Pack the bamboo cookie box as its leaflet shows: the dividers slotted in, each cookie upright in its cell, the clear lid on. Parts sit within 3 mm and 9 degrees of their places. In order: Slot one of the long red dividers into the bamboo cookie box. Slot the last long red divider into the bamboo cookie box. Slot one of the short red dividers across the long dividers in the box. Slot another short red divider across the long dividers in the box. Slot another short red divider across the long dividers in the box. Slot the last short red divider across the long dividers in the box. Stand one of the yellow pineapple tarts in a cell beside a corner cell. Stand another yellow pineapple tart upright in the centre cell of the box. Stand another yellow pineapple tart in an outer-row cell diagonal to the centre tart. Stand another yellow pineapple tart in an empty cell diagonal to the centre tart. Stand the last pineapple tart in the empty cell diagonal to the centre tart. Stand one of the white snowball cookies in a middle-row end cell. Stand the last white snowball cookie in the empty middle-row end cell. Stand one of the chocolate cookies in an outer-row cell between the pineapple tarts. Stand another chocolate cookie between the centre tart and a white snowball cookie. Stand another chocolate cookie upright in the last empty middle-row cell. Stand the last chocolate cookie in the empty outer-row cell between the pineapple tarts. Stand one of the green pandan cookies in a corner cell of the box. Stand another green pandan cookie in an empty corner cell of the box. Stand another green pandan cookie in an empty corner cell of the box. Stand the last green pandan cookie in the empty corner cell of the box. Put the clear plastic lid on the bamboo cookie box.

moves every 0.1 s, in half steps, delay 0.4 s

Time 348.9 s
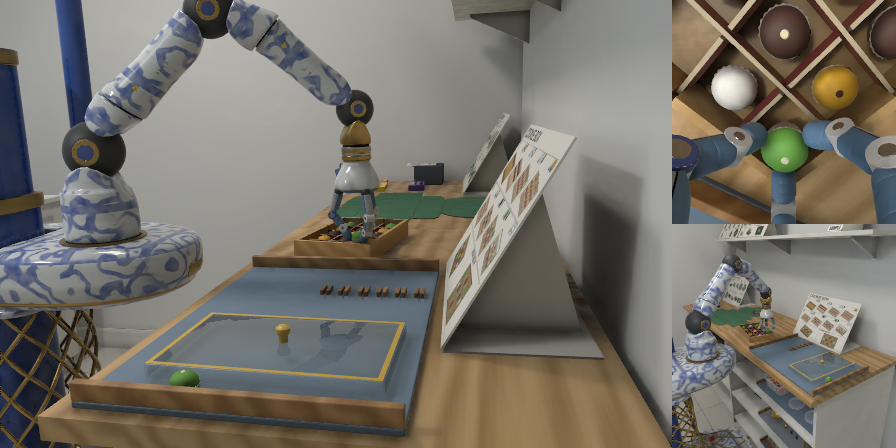C511 R512564547502600498599498487029t500478646i520512647m480511646e446454536

Rm501499500
Rt500501500
Ri499500499m501499499
Rt500499500i500500499m500500499
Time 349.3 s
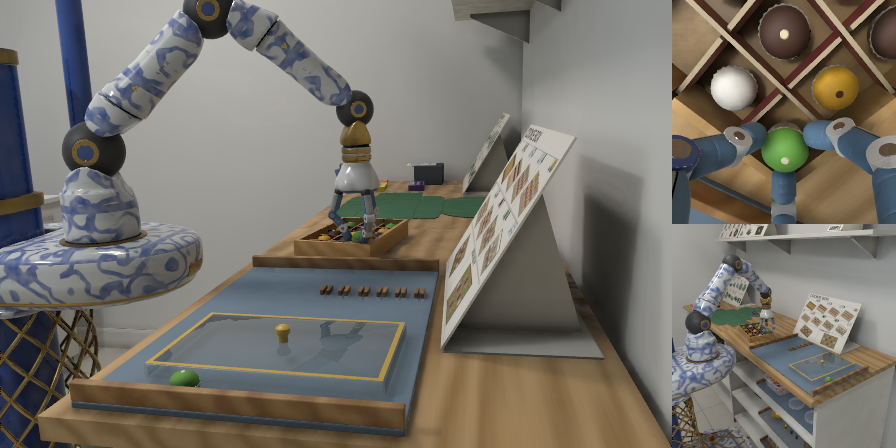C511 R513564547502600498599498487030t500478646i520512646m480512646e446454536

Rt500499500i501501500m499501500
Rt500499500
Rt500498500
hold
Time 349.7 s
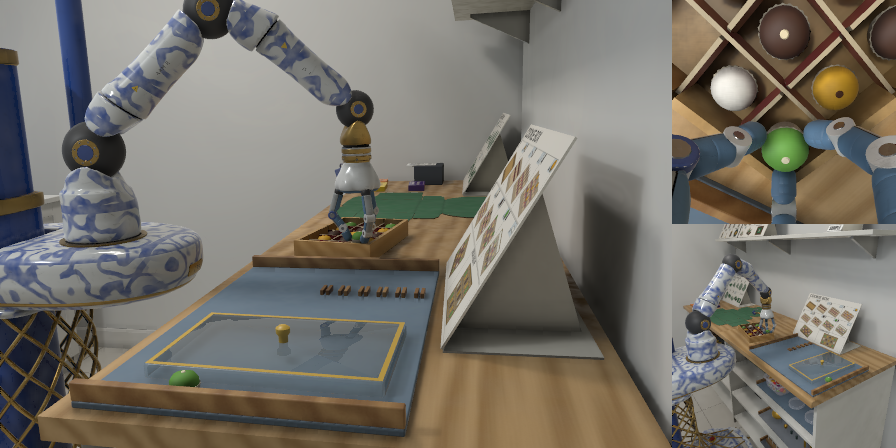C511 R513564547502600498599498487030t500478646i521512647m479512646e446454536

hold
Rt500499500
hold
Rm499500500
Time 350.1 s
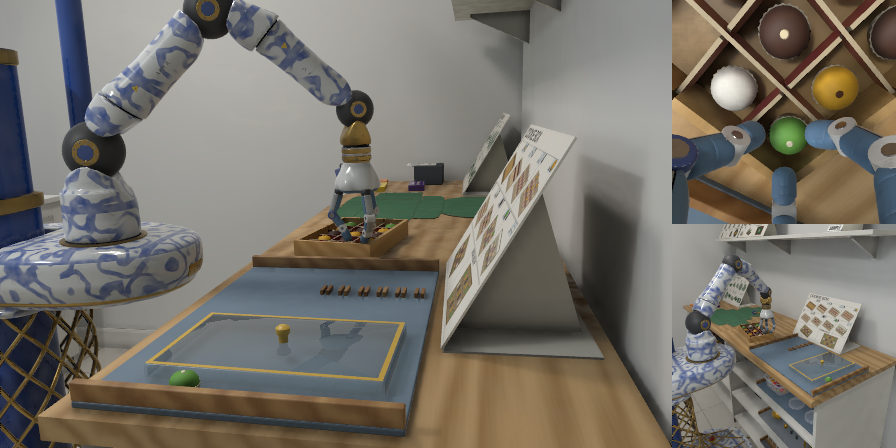C511 R513564547502600498599498487033t500475646i521513647m479512646e446454536

Rt500503500i498498500m502499500
R499500499500502500500t500508500i493495500m507496500
R501500499500504500500t500512500i490494500m510494500
R504498498500508500500t500502499i497498499m503498499
R504500498500514500500t500505498i492496497m507496497
R506504497500518500500t500503500i497498500m503498500
R507506495500516500500t500503500i497498499m503498500
R506504497500510500500t500504499i495497498m505497498
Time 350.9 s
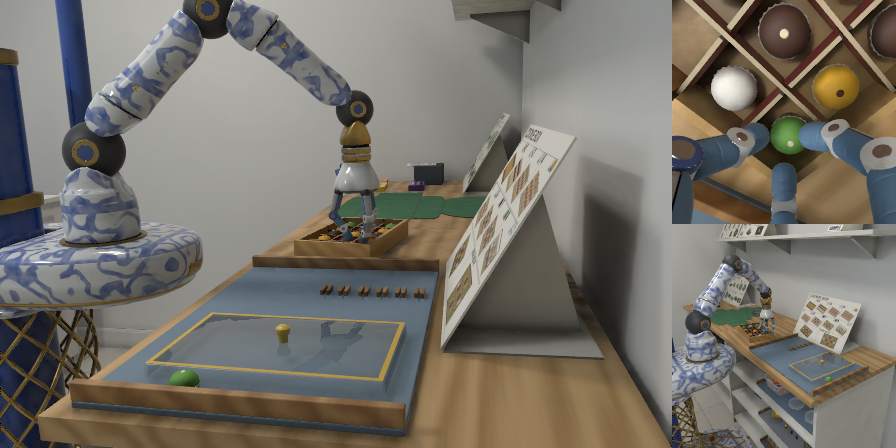C511 R513564547502600498599498485017t500484647i515508647m485509647e446454536

Rt500499501i501500501m499501501
Rt500502499i498499499m502499499
Rt500499501i502501502m498501502
Rt500501500i498499500m501499500
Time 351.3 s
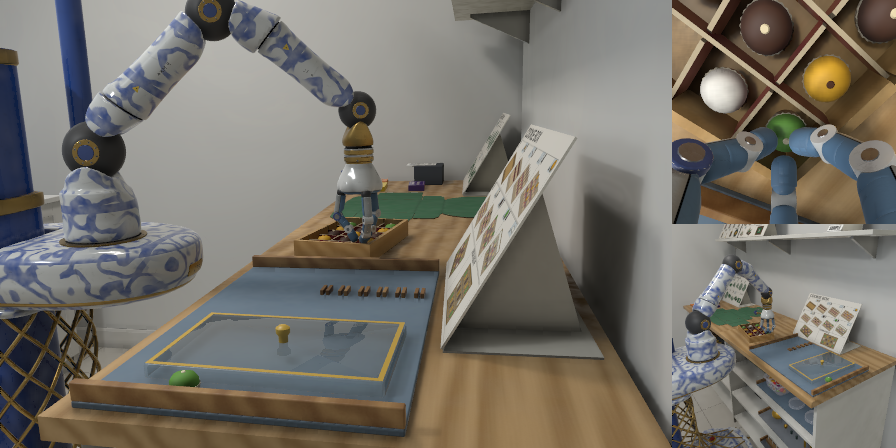C511 R514565546501600498596498474010t500486646i511506646m489506646e447455537

R499500501t500504499i495497498m505497498
R499502501t500500501i499500500m501500500
R500504500t500499501i503502501m498501501
R500504500
R500502500
R500502500
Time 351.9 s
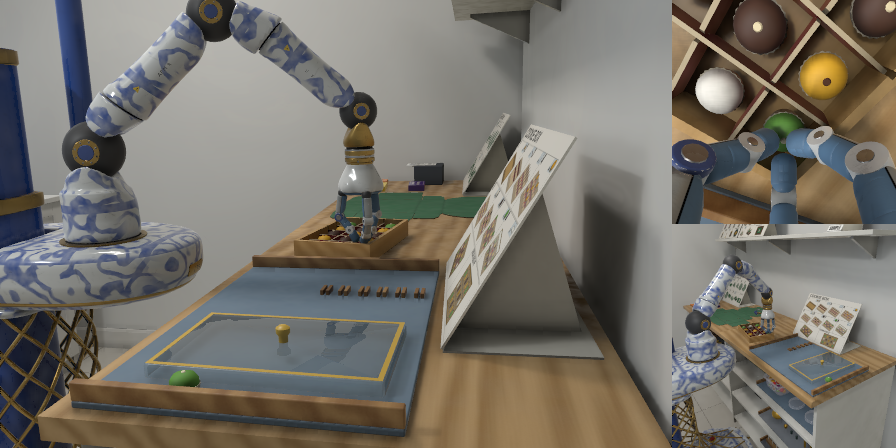C511 R514565546501600498596498473003t500489645i507504645m492505645e447455537

hold
hold
hold
R497500500
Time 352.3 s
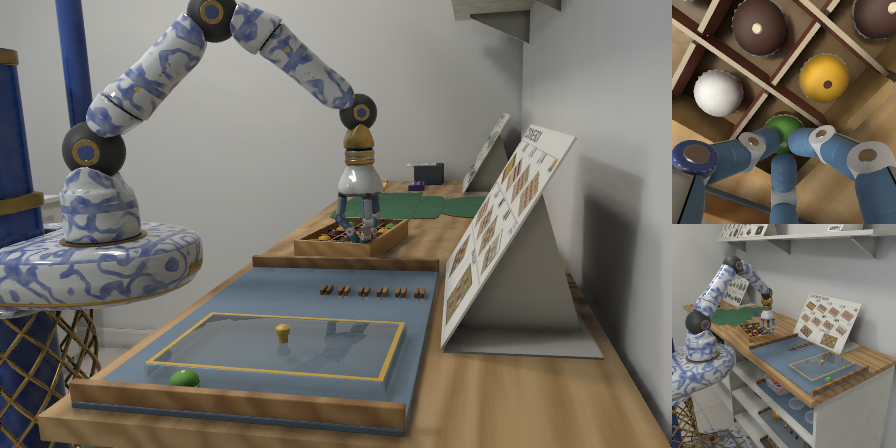C511 R514565546501600498596498473009t500487647i511506646m489506646e447456537

R496500502
R496500502
R496500502
R494500500
R494500500
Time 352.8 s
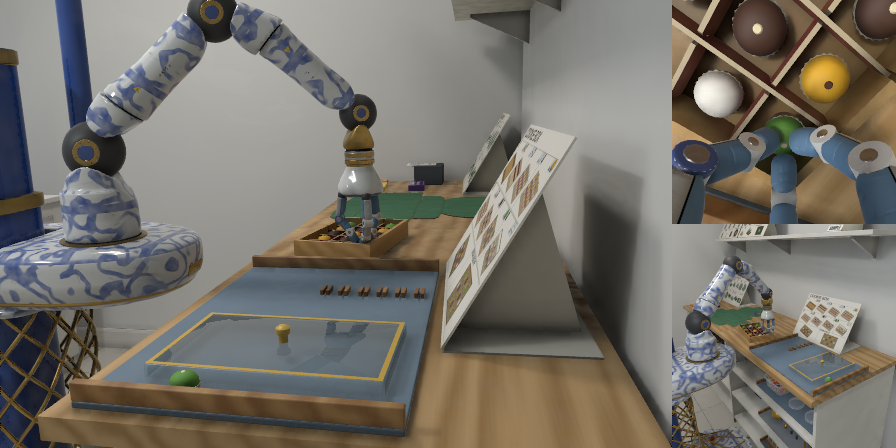C511 R514566546501600498596498473009t500487647i511507646m489506646e447455537

R496500502
R499500501
hold
hold
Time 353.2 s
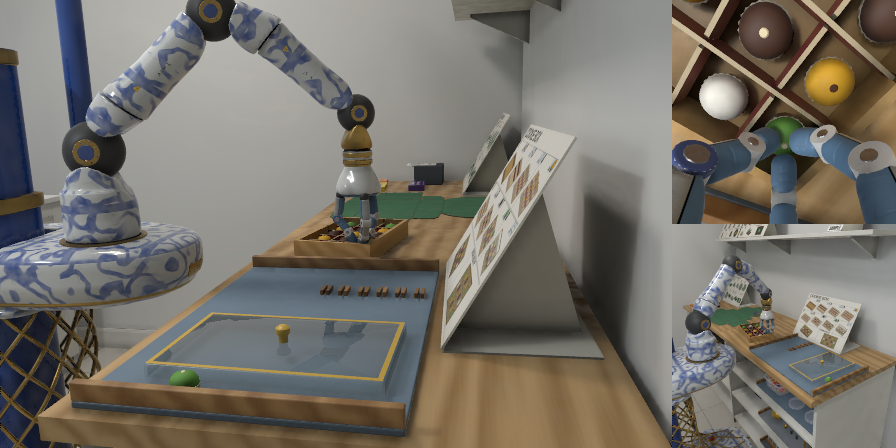C511 R513566547501600498596498473009t500487647i511507646m489506646e446455537

R500496500
R500492500
R500484500
R501480501
R500478500
R500478500
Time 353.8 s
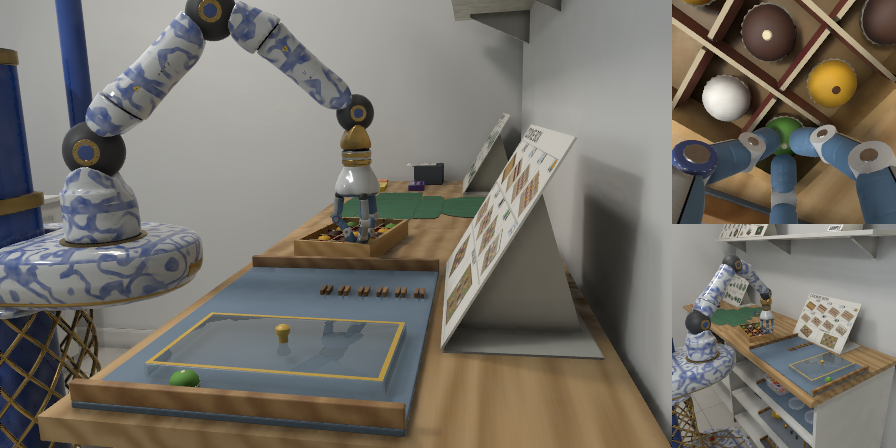C511 R513565547501600498596498473009t500487647i511507646m489506646e446454537

R500482500
R500488500
hold
hold
